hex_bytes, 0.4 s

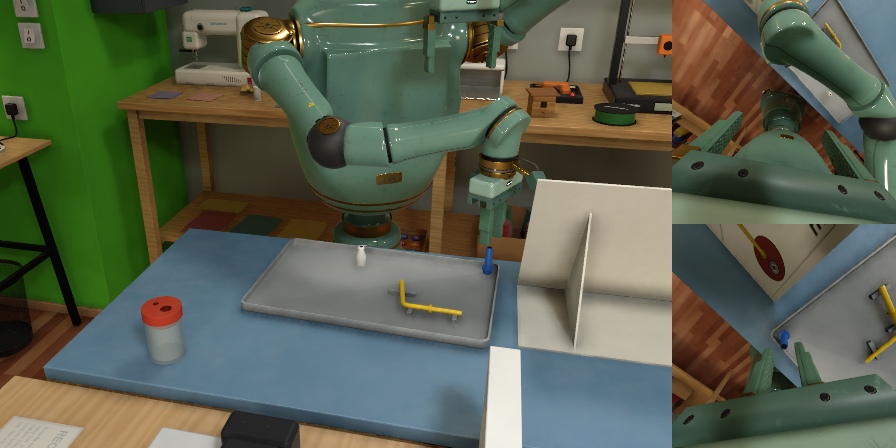R 276 515 1043, 0 100 0, -67 0 -74, 30. L 220 227 1151, 0 100 0, -96 0 -27, 110. Base. Camera 1421, -1 43 90, 100 1 0

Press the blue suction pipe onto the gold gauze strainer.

80180E91C800800800BA4800800800800800800000800800800
